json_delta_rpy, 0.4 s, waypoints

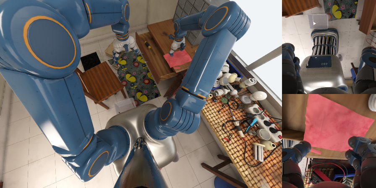R 484 -499 235, -1 -21 -98, 26 -94 20, 64, tips 0 -44 116, 15 43 117, -15 43 118. L 439 -89 387, 0 0 -100, 0 -100 0, 115, tips 0 72 116, 15 -71 117, -15 -71 117. Camera 33 -21 812, 34 -13 -93, -36 -93 0

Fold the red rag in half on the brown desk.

{"right": {"position": {"x": 0.5, "y": 31.9, "z": -17.1}, "rotation": {"roll": -12.9, "pitch": -3.4, "yaw": -4.8}, "grip": 0.36, "thumb": {"thumb_x": 0.0, "thumb_y": 9.9, "thumb_z": 0.1}, "index": {"index_x": 0.0, "index_y": -9.6, "index_z": 0.1}, "middle": {"middle_x": 0.0, "middle_y": -10.1, "middle_z": 0.1}}, "left": {"position": {"x": 0.1, "y": 0.1, "z": 0.2}}}
